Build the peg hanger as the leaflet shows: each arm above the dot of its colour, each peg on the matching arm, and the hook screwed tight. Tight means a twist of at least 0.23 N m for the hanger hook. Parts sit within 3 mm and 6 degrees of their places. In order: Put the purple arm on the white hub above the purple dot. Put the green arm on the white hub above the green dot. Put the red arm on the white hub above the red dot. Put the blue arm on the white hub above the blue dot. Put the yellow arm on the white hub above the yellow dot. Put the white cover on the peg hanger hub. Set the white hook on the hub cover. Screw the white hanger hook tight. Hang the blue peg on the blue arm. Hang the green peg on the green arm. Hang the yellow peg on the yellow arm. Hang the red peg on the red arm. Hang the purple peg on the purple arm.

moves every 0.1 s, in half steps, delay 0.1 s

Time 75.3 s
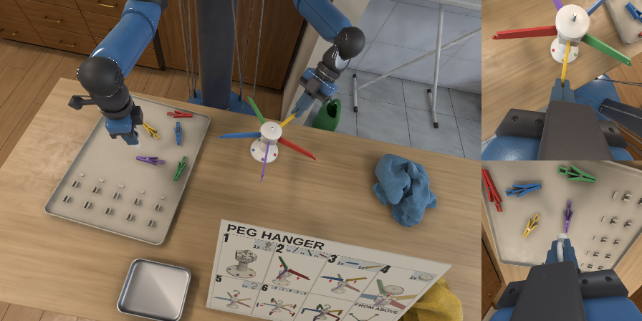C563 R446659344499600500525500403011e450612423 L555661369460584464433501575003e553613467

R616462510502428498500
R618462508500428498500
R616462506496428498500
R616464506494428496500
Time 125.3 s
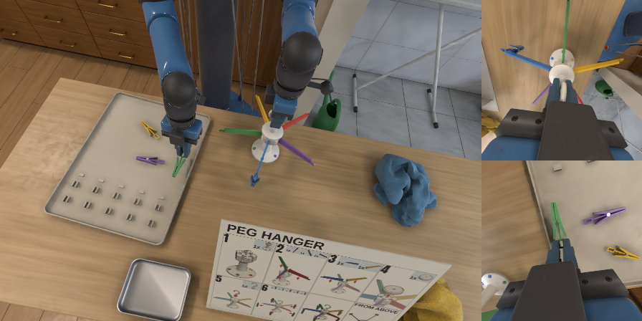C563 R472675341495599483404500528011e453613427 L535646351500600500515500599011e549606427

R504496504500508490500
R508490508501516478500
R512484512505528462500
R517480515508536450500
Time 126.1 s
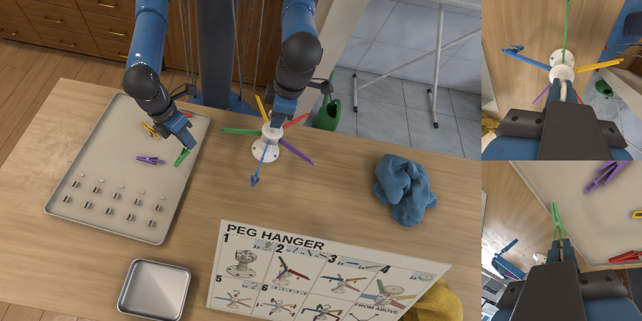C563 R478667346548587488441542569011e450613433 L535646351500600500515500599011e549606427

R523468517534536437500
R521470517538534439500
R519474517542530439500
R517476517544524439500
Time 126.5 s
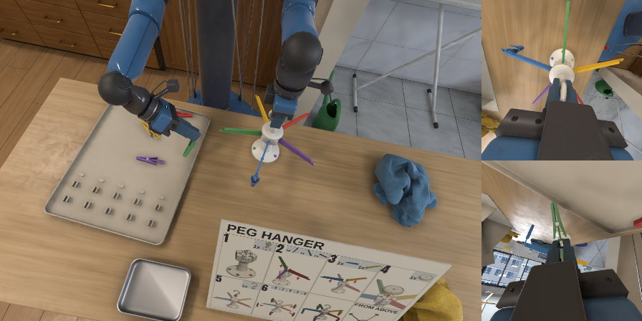C563 R483661350581558492483536592011e449613432 L535646351500600500515500599011e549606427

R517480515548520440500
R519484515548516444500
R528496513537510457500
R540508507525504471500
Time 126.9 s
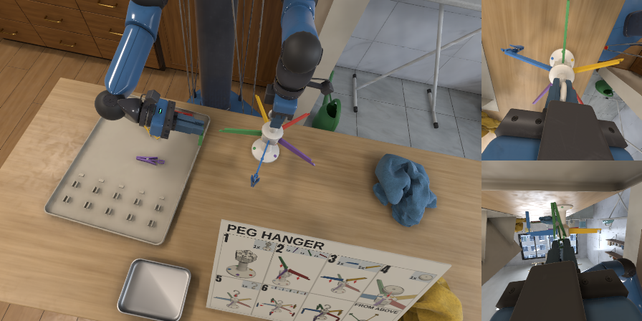C563 R486658353596526495503509600011e448613429 L535646351500600500515500599011e549606427

R544510503
R538506501502500496500
R522502501
hold
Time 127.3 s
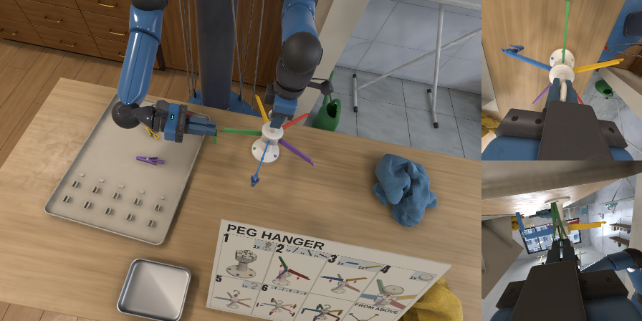C563 R495660353598517496504500600011e448613426 L535646351500600500515500599011e549606427

hold
hold
hold
R506500500
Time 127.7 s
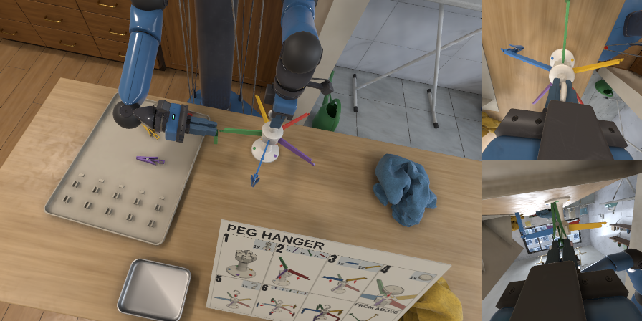C563 R495660353598517496504501600011e448613426 L535646351500600500515500599011e549606427

R510500500
R512498500
R514498502
R514498502
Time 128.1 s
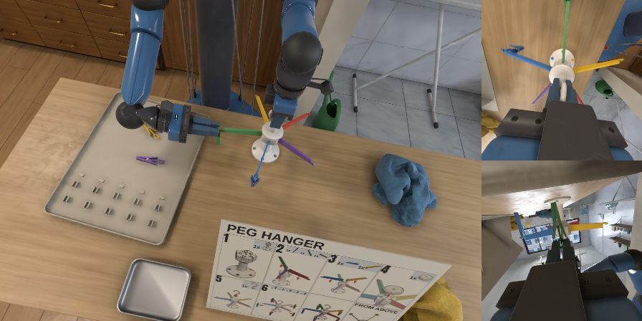C563 R498660353598517496504501600011e449613426 L535646351500600500515500599011e549606427

R512498500
R512498500
R512500500
R508506500
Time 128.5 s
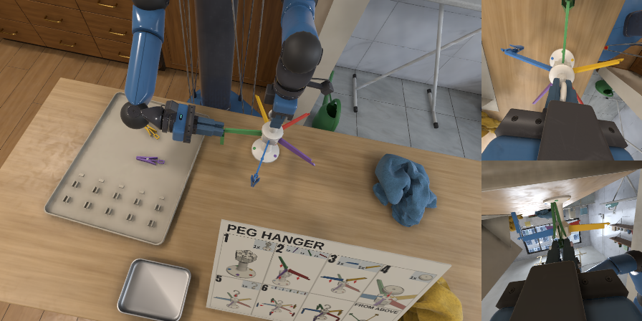C563 R501660353598517496504501600011e449613426 L535646351500600500515500599011e549606427

R502510500
R500508502
hold
hold
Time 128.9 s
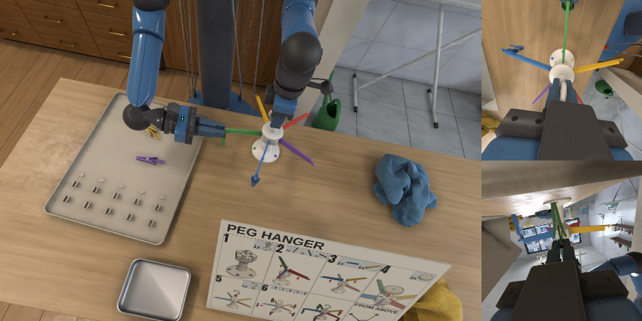C563 R501661353598517496504501600011e449613426 L535646351500600500515500599011e549606427

hold
R502500500500500500515
hold
R500500500
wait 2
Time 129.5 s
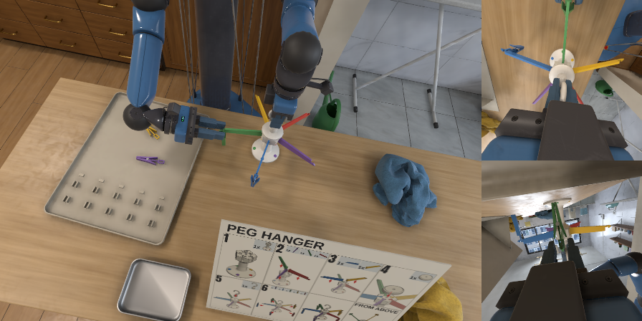C563 R501661353598517496504501600026e449613425 L535646351500600500515500599011e549606427

hold
hold
hold
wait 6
R490498502
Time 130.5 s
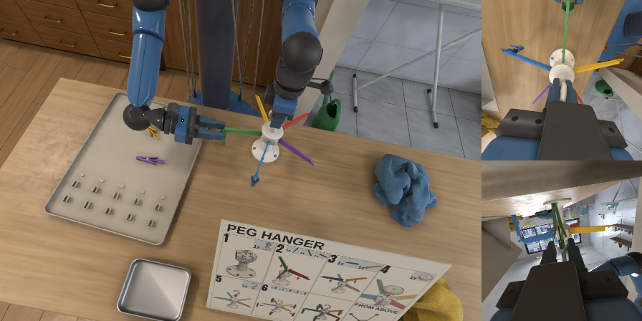C563 R501661353598517496504501600026e449613425 L535646351500600500515500599011e549606427

R474498503
R454498504504502508500 L500498500500496500500
R436502504511502520500 L498498500500488500500
R428510508521504535500 L500498500500480500500
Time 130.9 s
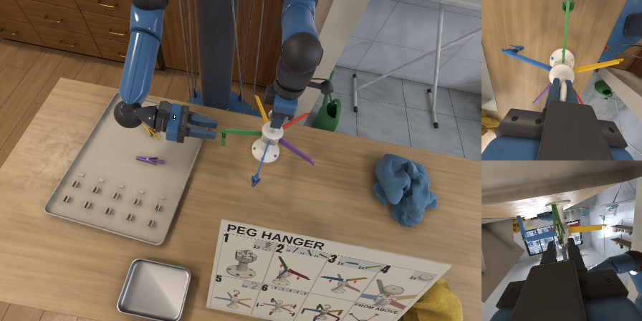C563 R494661353597522496505498600026e448613426 L535646351500600500513500599011e549606427

R430518512532506555500 L500498500500474500500
R432522514536510567500 L502498502500466500500
R430522514536516571500 L502498502500460500500
R426522516534520573500 L502498500500456500500
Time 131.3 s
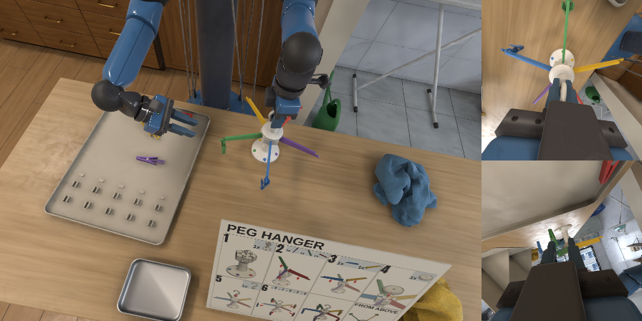C563 R476666356576565500519477595026e449613433 L535646351500600500486500599011e549606427

R424520514530522573500 L500498500500454500500
R422518515526524573500 L500498500500454500500
R422514515522528575500 L500498500500454500500
R426510514518528573503 L502498500500454500500
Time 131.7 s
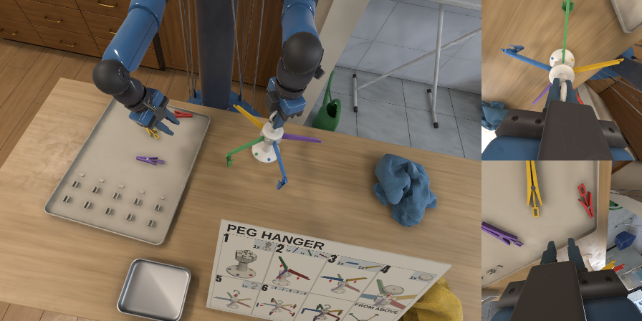C563 R459670360531595507550478584026e450613435 L535646351500600500452500588011e549606427

R430508512512526568500 L502498500500456500500
R442504510508522556500 L502498500500456500500
R460502509505516540496 L502498500500454500500
R476502505503508524500 L502498500500458500500
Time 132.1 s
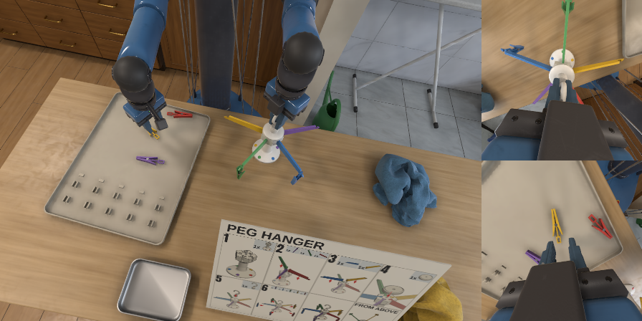C563 R447671362495599511568495573029e450613435 L536646351500600500428500570011e549606427

R490500502500502512500 L500498500500464500500
L500498502500470500500
R500500500500500500500 L500498502500478500500
L500498500500486500500
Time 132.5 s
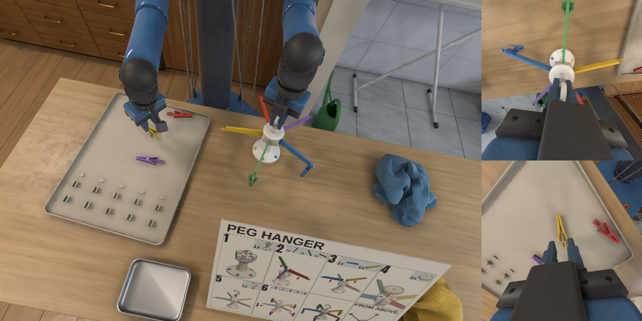C563 R445671362487598512570500572024e450613435 L536646351500600500412500547011e549606427

L500498500
hold
hold
R510512494
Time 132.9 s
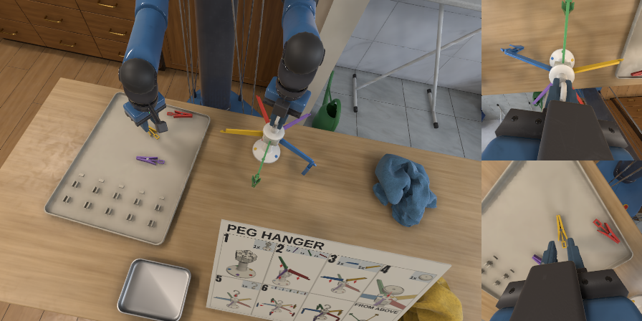C563 R445671362487598512570500572024e450613435 L536646351500600500411500545011e549606427

R518526487
R518534485
R514538490
R508536494
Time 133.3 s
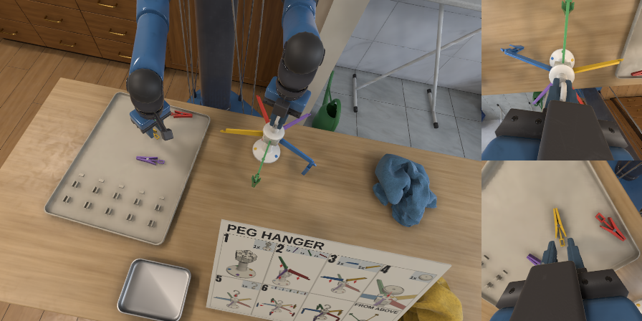C563 R448677360487598512570500572024e450613433 L536646351500600500411500545011e549606427

R502530498
R500516500
R500504502
hold
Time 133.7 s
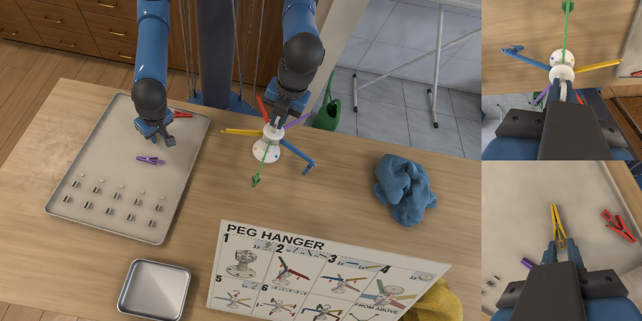C563 R449683359487598512570500572024e451613431 L536646351500600500411500545011e549606427

R500500502500500500476
R500500500
hold
hold
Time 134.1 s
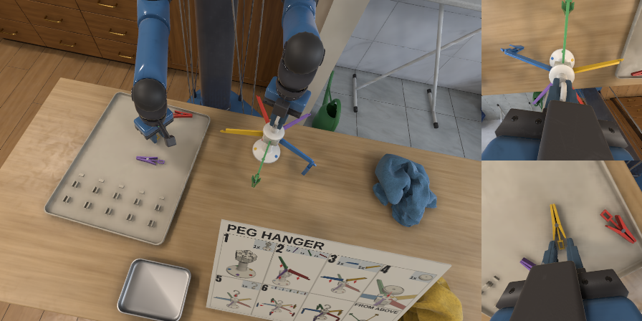C563 R449683359487598512570500572011e451613431 L536646351500600500411500545011e549606427

hold
hold
R500496500
R500484500
R500470502
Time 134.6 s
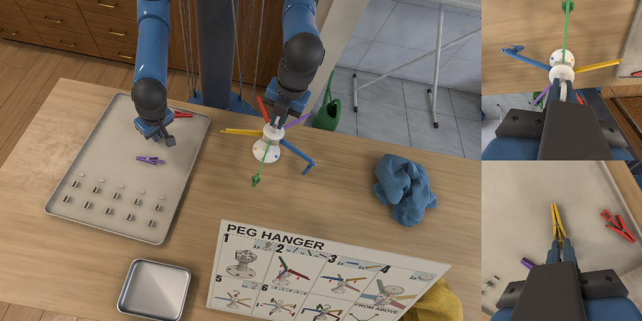C563 R449682359487598512570500572011e451613431 L536646351500600500411500545011e549606427

R500464502
R500466500
R498478500
hold
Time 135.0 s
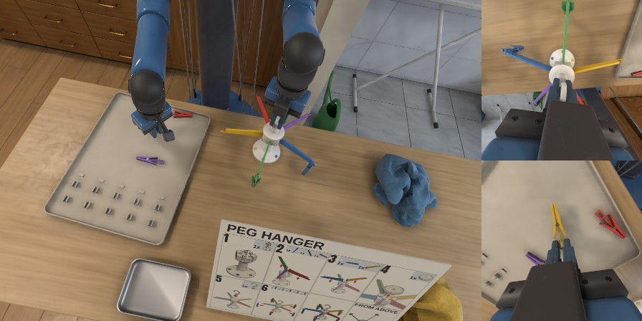C563 R449675359487598512570500572011e450613432 L536646351500600500411500545011e549606427

hold
hold
R510494500500494488500
R524486497497490476500
